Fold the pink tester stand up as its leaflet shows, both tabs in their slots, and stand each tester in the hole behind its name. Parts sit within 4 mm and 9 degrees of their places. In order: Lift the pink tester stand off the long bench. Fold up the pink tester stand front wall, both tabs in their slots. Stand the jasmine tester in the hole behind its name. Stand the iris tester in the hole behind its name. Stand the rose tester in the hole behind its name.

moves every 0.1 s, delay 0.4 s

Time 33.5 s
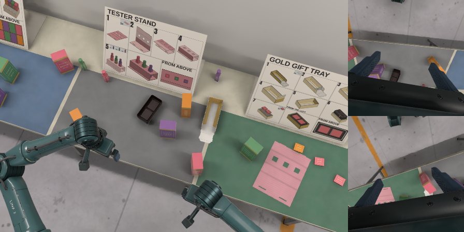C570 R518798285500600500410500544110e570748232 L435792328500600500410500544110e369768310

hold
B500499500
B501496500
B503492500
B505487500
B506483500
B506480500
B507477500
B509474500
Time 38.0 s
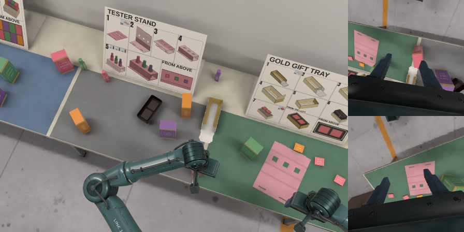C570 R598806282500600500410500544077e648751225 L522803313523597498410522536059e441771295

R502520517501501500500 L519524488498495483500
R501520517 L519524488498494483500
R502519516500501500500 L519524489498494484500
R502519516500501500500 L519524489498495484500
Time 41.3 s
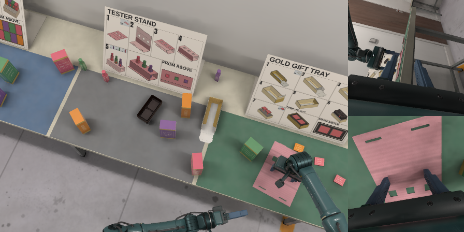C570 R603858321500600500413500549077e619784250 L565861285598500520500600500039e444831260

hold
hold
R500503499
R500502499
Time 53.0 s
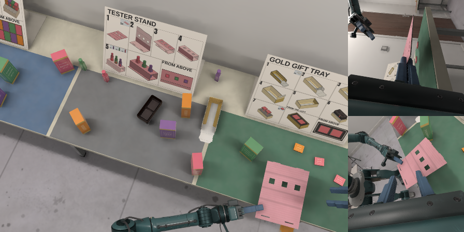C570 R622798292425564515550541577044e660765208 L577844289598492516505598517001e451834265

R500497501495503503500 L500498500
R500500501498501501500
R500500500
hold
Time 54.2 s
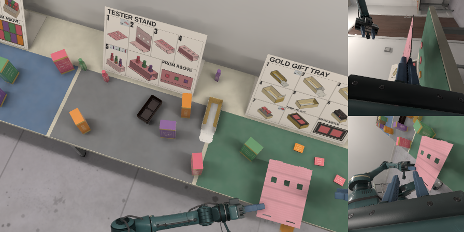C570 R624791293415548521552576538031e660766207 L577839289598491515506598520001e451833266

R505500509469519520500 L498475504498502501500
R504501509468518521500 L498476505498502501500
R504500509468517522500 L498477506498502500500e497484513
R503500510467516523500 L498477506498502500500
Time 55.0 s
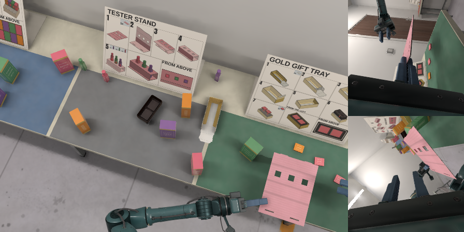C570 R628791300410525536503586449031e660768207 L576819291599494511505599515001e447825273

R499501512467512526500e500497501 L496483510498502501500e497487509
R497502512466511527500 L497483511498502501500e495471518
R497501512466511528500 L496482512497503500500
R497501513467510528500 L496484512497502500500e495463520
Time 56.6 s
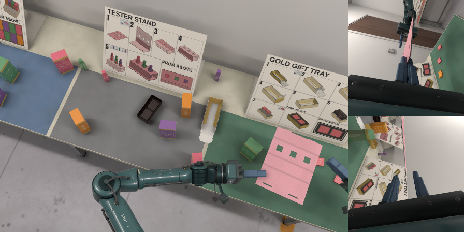C570 R624794321435500576490401491031e659765210 L570794310600500500500600501001e443779296

hold
R500500501
R499500502
R497500504501499500496
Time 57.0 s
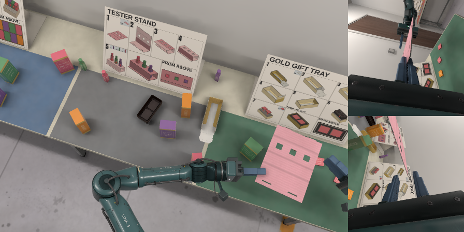C570 R623794322437500578500400501031e659765210 L570794311600500499500600501001e443778296

R495500507
R493500509500500499497
R492500511
R491499512500500500495
R491500513
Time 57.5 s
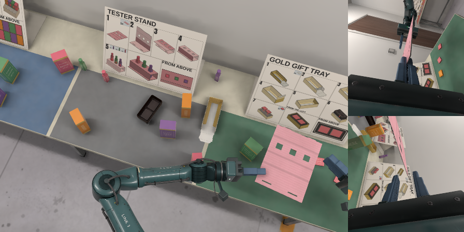C570 R623794323436500577500400500028e658765212 L570794311600500499500600501001e443778296

R491500513
R491500512501500499500
R493500510
R495500508
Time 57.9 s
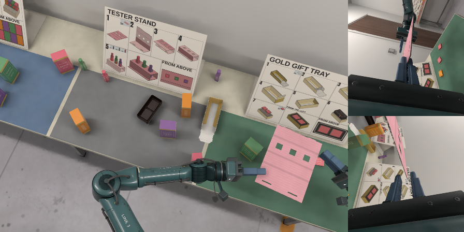C570 R619794328436500577500400500020e656766216 L570794311600500499500600501001e443778296

R496500506500500500503
hold
hold
R500500500500500500495
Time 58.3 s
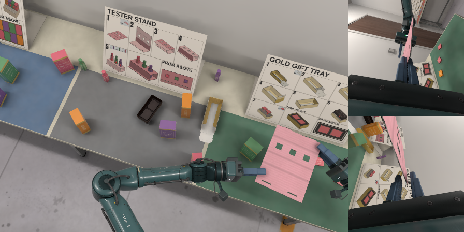C570 R615794333436500577499400499020e654767221 L570794311600500499500600501001e443778296

R500500500
hold
hold
hold
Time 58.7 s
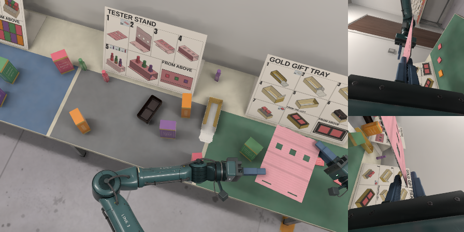C570 R614794335436500577499400499023e653767222 L570794311600500499500600501001e443778296

R500500500500500500493
hold
R500500500500500500496
hold
R500500500500500500497
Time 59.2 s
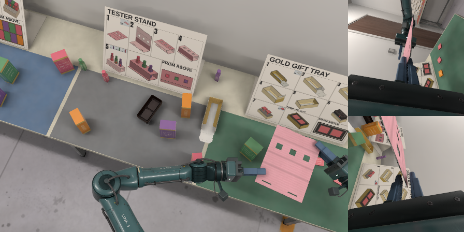C570 R614794335436500577499400499018e653767222 L570794311600500499500600501001e443778296

hold
hold
hold
R500498500502500499500
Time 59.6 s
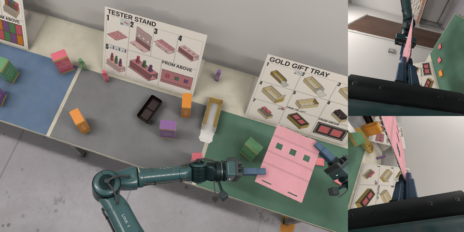C570 R614794335436500577499400499003e653767222 L570794311600500499500600501001e443778296

R500495499504500498500
R500493499507500497500
R499491499509500496500
R499488498511500495500
R499487497512500494500
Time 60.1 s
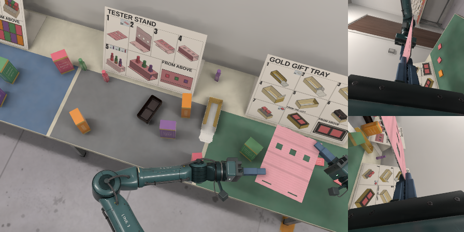C570 R614793335436499577498400498001e653767222 L570794311600500499500600501001e443778296

R498486497513500494500
R498485497513499494500
R498485496513499494500
R498485494514500494500
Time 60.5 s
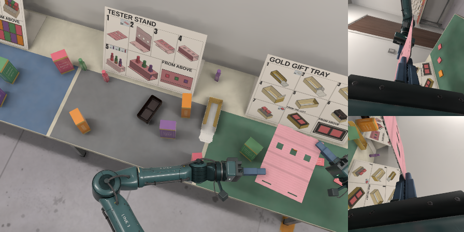C570 R614789334436493576492402484001e654769221 L570794311600500499500600501001e443778296

R497486493514500494500e501501498
R497487494513500494500
R496487494513499494500 L500500501
R496487493513499494500
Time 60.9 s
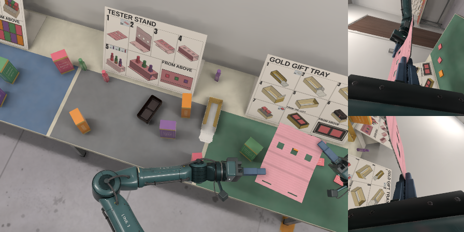C570 R613783333435484574483408466001e654771220 L570794311600499499501600501001e443778296

R496488492512500494500
R496489492512500494500
R496489491513499494500
R496490491513499494500
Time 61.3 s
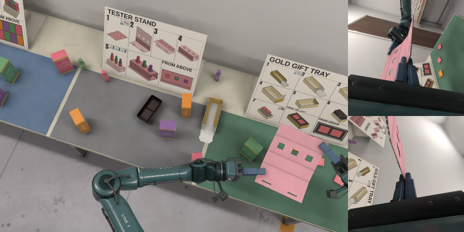C570 R612777330433476570474419447001e655772219 L570794311600500499500600501001e443778296

R495490490513500494500
R495491489512500495500
R495491489512499495500
R495491489513499494500 L500500500499500500500
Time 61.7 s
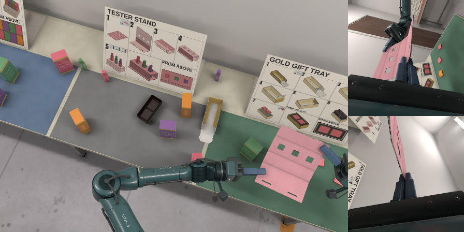C570 R611772326430469565467433433001e656773218 L570794311600500499500600501001e443778296

R495492488513500494500
R494493487513500494500
R494494487512499494500
R494495487512499494500 L500500501
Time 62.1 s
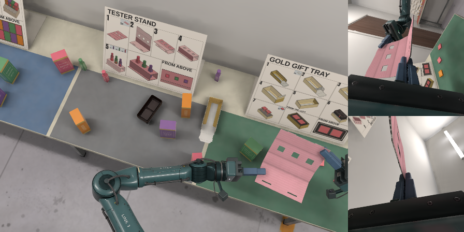C570 R608768322427464558462451422001e656775217 L570794311600500499500600501001e443778296

R494496488513499494500
R495496488513499494500
R494496487512500494500 L500499500
R494497486512500494500e502498496
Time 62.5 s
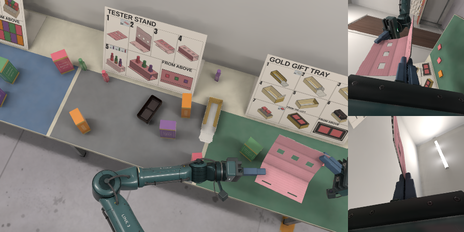C570 R606764317424460551458470414001e657776215 L570794311600500499500600500001e443778297

R494498487512499494500
R495499488512499494500
R494500487512499494500
R494500487512499494500
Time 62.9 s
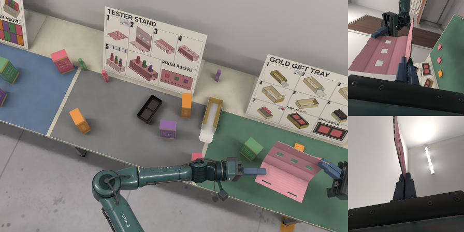C570 R603762311420458543456491410001e658777214 L570794311600500499500600500001e443778297

R495501487512499494500
R495502488511500495500
R496502489510500495500
R496502491508499496500
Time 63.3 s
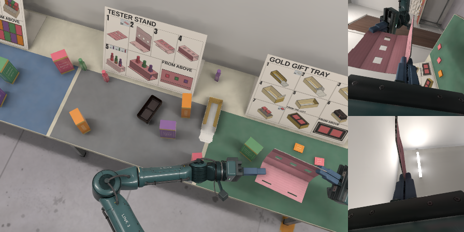C570 R601762306416458535457512411001e658777213 L570794311600500499500600500001e443778297

R497502494505499497500
R498501496503499498500
R499501498502500499500
hold
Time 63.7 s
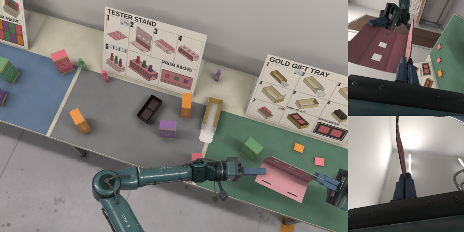C570 R598762300413459528458531414001e659778211 L570794311600500499500600500001e443778297

hold
hold
R499500499501499499500
R499501498503499498500
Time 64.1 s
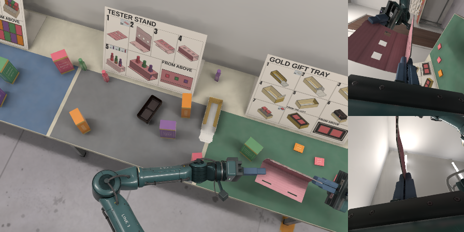C570 R597763298412460525459537416001e659778211 L570794311600500499500600500001e443778297

R498502496506500497500
R497503494508500496500
R496504492511500494500
R496505491513499493500e500497500
R496506491514499493500
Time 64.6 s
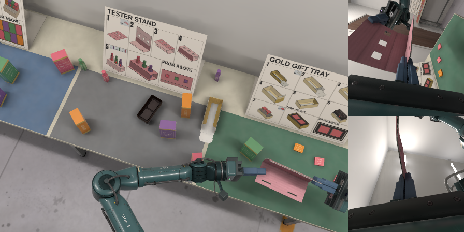C570 R597763298411461524460539417001e659778211 L570794311600500499500600500001e443778296

R496507491514500493500
R496508491514500493500
R497508492514500493500
R497509493514500493500
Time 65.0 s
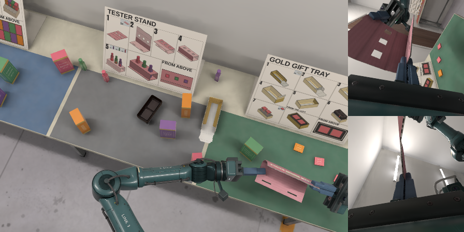C570 R596764295408464518463555425001e659778211 L570794311600500500500600500001e443778296

R497510493514500492500
R497510494514500492500
R497509494514500493500
R497510494514500493500
